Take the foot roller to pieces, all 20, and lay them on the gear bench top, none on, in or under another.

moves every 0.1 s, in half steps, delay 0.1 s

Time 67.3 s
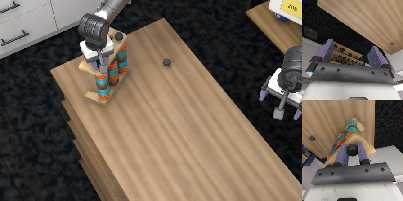C558 R459827494500600500415500447028e501791563 L592786428500600500419500558094e664775411

R502500500500388500500
R502500502500388500500
R500500502500388500500e500492504
R500500502500388500500
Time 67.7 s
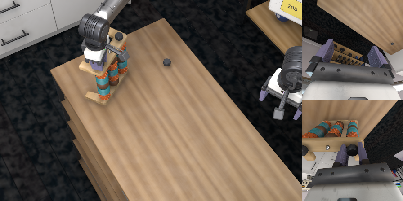C558 R459827493500600500480500402028e501790563 L592786428500600500419500558094e664775411

R500500504500388500500
R500502504500386500500
R500502504500388500500e500494504
R500502504500388500500
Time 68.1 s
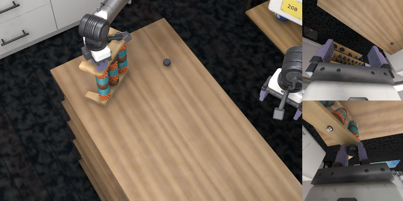C558 R459827493500600500558500419028e501789563 L592786427500600500419500558094e664775411

R500502504500388500500
R500502504500388500500
R499502506500388500500
R499502506502388500500e500494504
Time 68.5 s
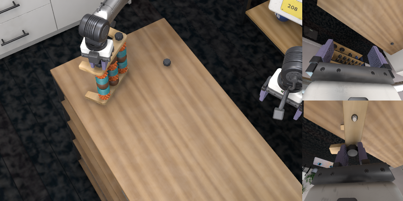C558 R459827493500600499599500487028e501788563 L592786428500600500419500558094e664775411

R497502506502388500500
R498502504500388500500
R498502504500388500500
R498502504500388500500e500496502
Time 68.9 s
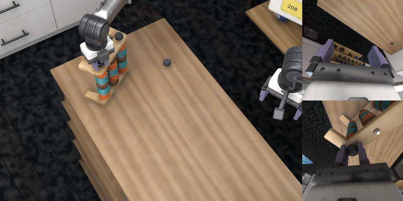C558 R459827493500600500578500563028e501788563 L592786428500600500419500558094e664775411

R498502504500388502500
R498502502500388502500
R498502502500388500500
R498502502500388500500e500496502
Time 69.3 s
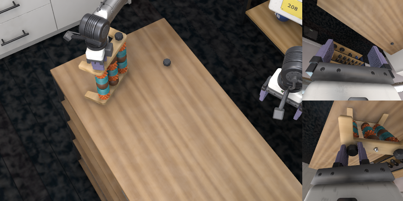C558 R459827494500600500507500600028e501787564 L592786428500600500419500558094e664774411

R498502502500394500500
R498502500500434500500
R498502500500474502500
hold
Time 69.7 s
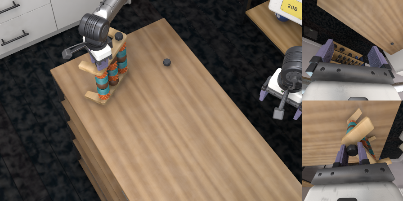C558 R459827494500600500442500581028e501786564 L592786428500600500419500558094e664775411

hold
R498502500500502500514
R498502500500502500512
hold
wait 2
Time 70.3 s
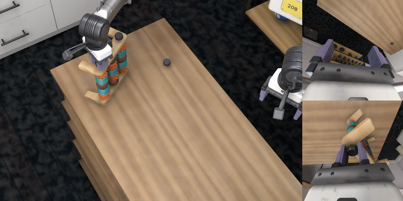C558 R459827494500600500440500580028e501786564 L592786428500600500419500558094e664775411

hold
R500500500500508500500
R500498500500546500500
R500498500500586500500
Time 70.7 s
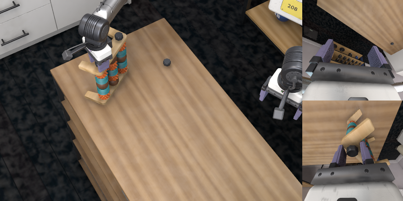C558 R459827494500600500442500581040e501787564 L592786428500600500419500558094e664775411

R500500500500608500500e500500500
R500502500500612500500
R500500500500612500500
R500500500500612500500e500498502
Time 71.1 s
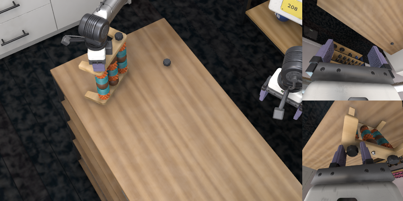C558 R459827494500600500508500600040e501787564 L592786428500600500419500558094e664774411

R500500500500614500500
R500500500500614500500
R500500500500612500500
R500500498500612500500
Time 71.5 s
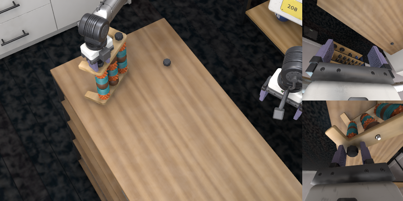C558 R459827494500600500578500562040e501787564 L592786428500600500419500558094e664775411

R500500500500612500500
R500500500500612500500e500500500
R500500500500612500500
R500500500500612500500
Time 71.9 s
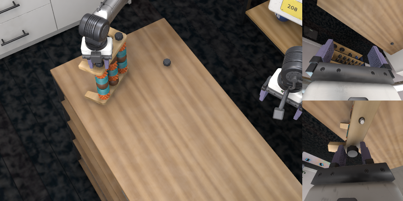C558 R459827494500600500599500486040e501788564 L592786428500600500419500558094e664775411

R500500500500612500500
R500500500500612500500e500498500
R500500500500614500500
R500500502500614500500
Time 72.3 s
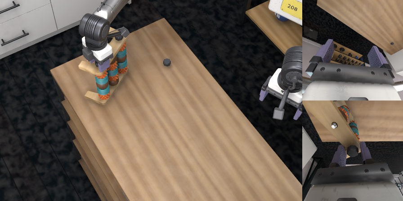C558 R459827494500600500557500418040e501789563 L592786428500600500419500558094e664775411

R500500500500612498500
R500500500500612500500
R500500500500612500500e500500500
R500500500500612500500
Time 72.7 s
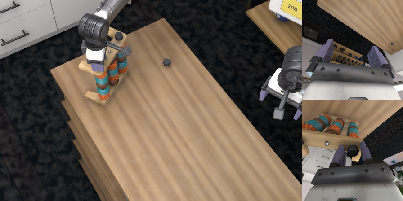C558 R459827494500600500479500402040e501790563 L592786428500600500419500558094e664775411

R500500500500612500500
R500502500500612500500
R500500500500612500500e502500504
R500500500500604500500
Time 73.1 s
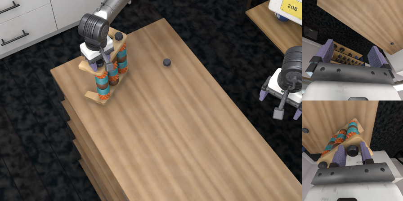C558 R459827494500600500415500448040e501791563 L592786428500600500419500558094e664775411

R500498500500568500500
hold
hold
R500502500500500502477
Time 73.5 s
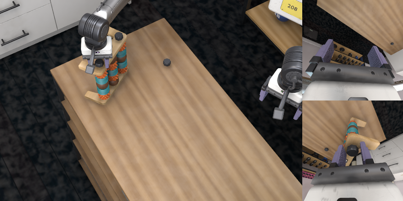C558 R459827494500600500400500496040e501791563 L592786428500600500419500558094e664775411

hold
R500500500500500500500
hold
hold
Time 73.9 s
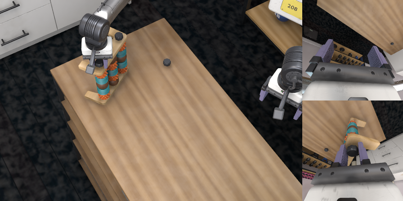C558 R459827494500600500400500496029e501791563 L592786428500600500419500558094e664775411

hold
R500500500500492500500
R500500500500454500500
R500500500500414500500
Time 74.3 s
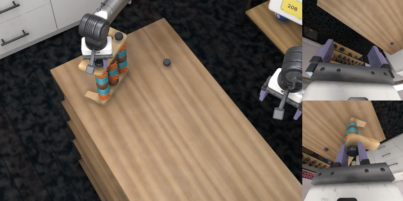C558 R459827494500600500400500494028e501791563 L592786428500600500419500558094e664775411

R500498500500392500500
R500498500500388500500
R500500500500388500500e498490500
R500500500500388500500
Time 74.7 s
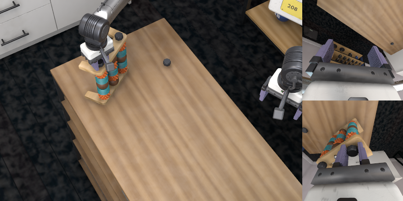C558 R459827494500600500428500431028e501791563 L592786428500600500419500558094e664775411

R502500500500388500500
R502500500500386500500
R500500502500386500500
R500500502500388500500e498492500
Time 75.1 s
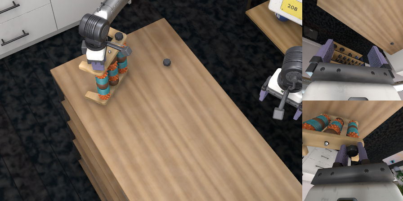C558 R459827493500600500501500400028e501790563 L592786428500600500419500558094e664775411

R500500502500388500500
R500500502500388500500
R500500502500388500500
R500500504500388500500
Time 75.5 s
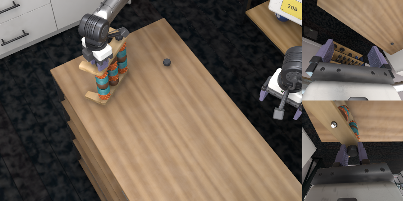C558 R459827493500600500573500432028e501789563 L592786428500600500419500558094e664775411

R500500504500388500500e500494504
R500500504500386500500
R500500504500388500500
R500500504500388500500
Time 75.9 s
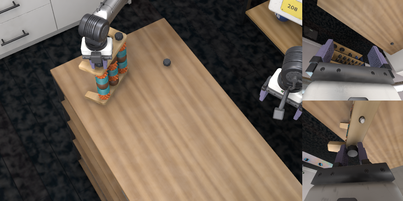C558 R459827493500600500600500508028e501788563 L592786428500600500419500558094e664775411

R500500504500388500500e500492504
R498500502500388500500
R498500502500388500500
R498500502500388502500
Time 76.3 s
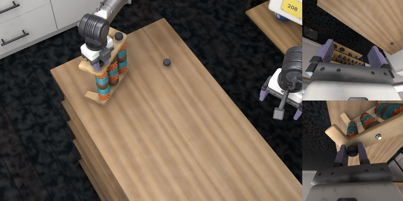C558 R459827493501600500563500577028e501787563 L592786428500600500419500558094e664774411

R498500502500388502500
R498500502500388500500
R498500502500388500500e500494502
R498500502500394500500
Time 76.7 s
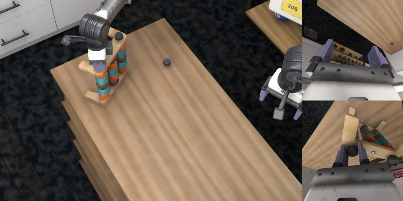C558 R459827494500600500487500599028e501787563 L592786428500600500419500558094e664775411

R498500500500432500500
hold
hold
hold
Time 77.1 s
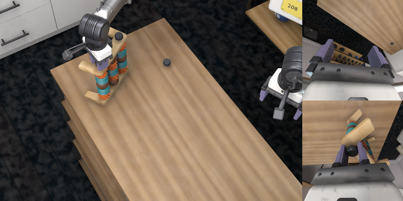C558 R459827494500600500440500580028e501786563 L592786428500600500419500558094e664774411

R498500500500500500515
R498500500500500500512
hold
hold
hold
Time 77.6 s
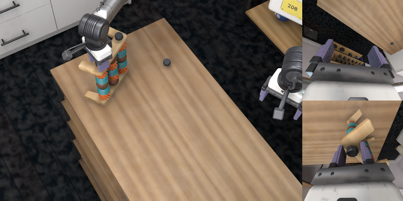C558 R459827494500600500440500580043e501786563 L592786428500600500419500558094e664774411

hold
R500500500500524500500
R500500500500568500500
R500500500500600500500e500496502
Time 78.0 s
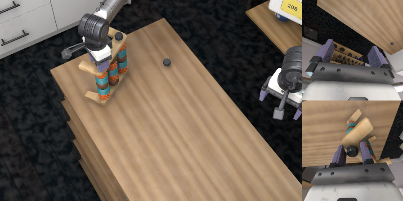C558 R459827494500600500451500587040e501787563 L592786428500600500419500558094e664774411

R500500500500612500500
R500498502500612502500
R500500500500612500500
R500502500500612500500
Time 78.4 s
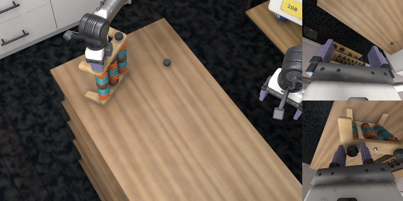C558 R459827494500600500528500596040e501787564 L592786428500600500419500558094e664775411

R500500498500614500500
R500498500500612500500e500498500
R500500500500612500500
R500500500500612500500
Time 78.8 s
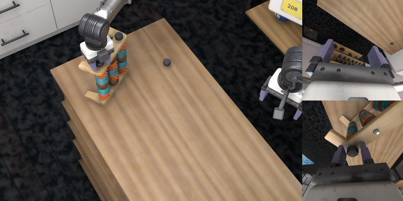C558 R459827494500600500589500545040e501787563 L592786428500600500419500558094e664775411

R502502500500612500500
R500500500500612500500
R500500500500612500500e500500500
R500500500500612500500
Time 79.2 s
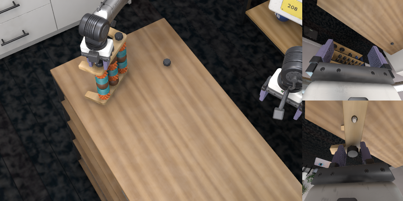C558 R459827494500600500594500466040e501789563 L592786428500600500419500558094e664775411

R500500500500612500500
R500500500500612500500
R500500500500612500500e500500500
R500500500500612500500
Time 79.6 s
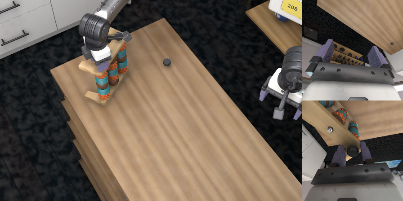C558 R459827494500600500539500408040e501789563 L592786428500600500419500558094e664774411

R500500500500612500500
R500500500500612500500
R500500500500612500500e500500500
R500500500500612500500
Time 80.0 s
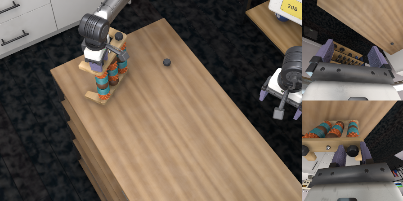C558 R459827494500600500460500408040e501790563 L592786428500600500419500558094e664775411

R500500500500612500500
R500500500500612500500
R500500500500612500500e500500500
R500500500500588500500
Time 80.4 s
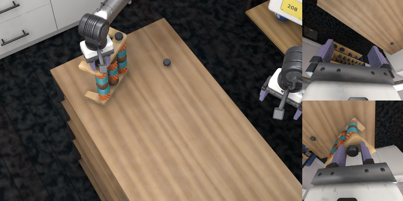C558 R459827494500600500406500466040e501791563 L592786428500600500419500558094e664775411

R500500500500544502500
R500500500500512500500
hold
R500500500500500500476
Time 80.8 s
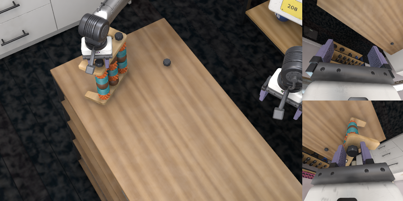C558 R459827494500600500400500496040e501790563 L592786428500600500419500558094e664775411

hold
hold
hold
hold
hold
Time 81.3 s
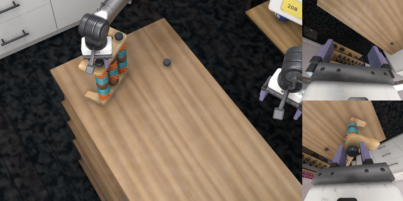C558 R459827494500600500400500496033e501791563 L592786428500600500419500558094e664775411

hold
hold
R500500500500474500500
R500500500500432500500
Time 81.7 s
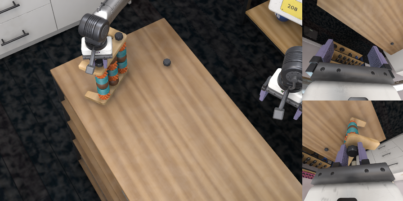C558 R459827494500600500400500496028e501791563 L592786428500600500419500558094e664775411

R500500500500400500500
R500500500500390500500
R500500500500388500500e500490504
R500500500500388500500
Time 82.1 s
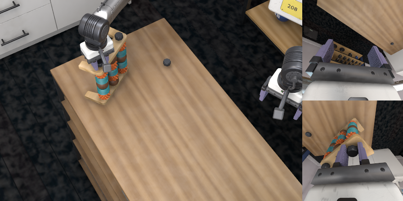C558 R459827494500600500421500439028e501790563 L592786428500600500419500558094e664775411

R500500500500386500500
R502500500500386500500
R502500500500388500500
R500500502500388500500
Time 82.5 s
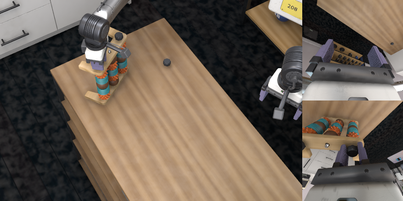C558 R459827494500600500491500400028e501789563 L592786428500600500419500558094e664775411

R500500502500388500500e500492504
R500500502500388500500
R500500502500388500500
R500500502500388500500
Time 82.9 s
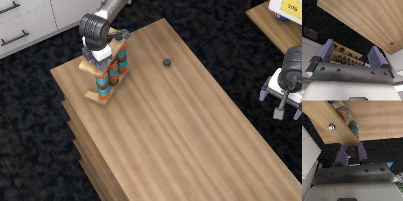C558 R459827493500600500566500425028e501788563 L592786428500600500419500558094e664774411

R500500502500386500500
R500500502500388500500e498492500
R500500502500388500500
R500500504500388500500
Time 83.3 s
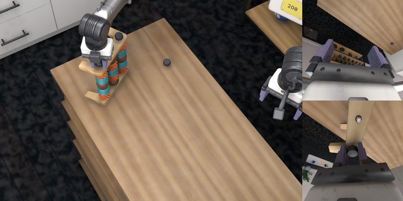C558 R459827493500600500600500497028e501788563 L592786428500600500419500558094e664775411

R498500504502388500500
R498500502502388500500
R500500502500386500500e500494502
R498500502500386500500
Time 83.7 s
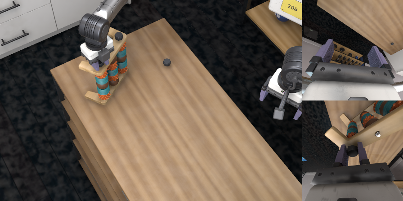C558 R459827493500600500571500571028e501788563 L592786428500600500419500558094e664775411

R498500502500388500500
R500500502500388500500
R500500502500388500500
R500500500500388500500e500490502
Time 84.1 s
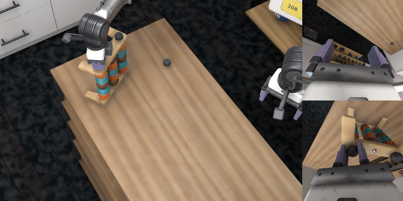C558 R459827494500600500497500600028e501787564 L592786428500600500419500558094e664775411

R500498500500412500500
R500494500500456500500
R500492500500488500500
hold
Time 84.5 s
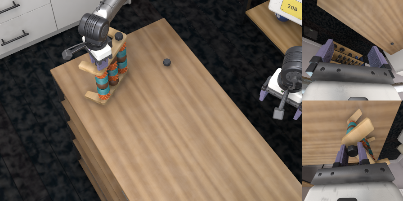C558 R459826494500600500441500581028e501786564 L592786428500600500419500558094e664775411

hold
hold
R500474500500510500500
R504450502500520500500
